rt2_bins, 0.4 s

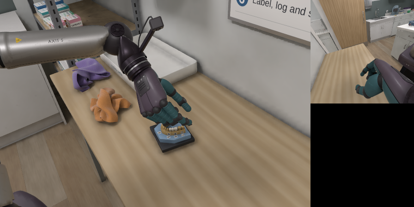R 477 -74 222, 47 -49 -73, -77 -63 -8, 17, tips 15 24 125, 16 68 125, 6 43 74, -10 40 66, -21 39 59. Camera 134 -365 604, 53 60 -60, 68 -72 -12

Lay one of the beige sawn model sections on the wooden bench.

0 135 142 116 136 164 175 255 128 136 126 129 120 126 128 128 126 128 128 127 128 128 127
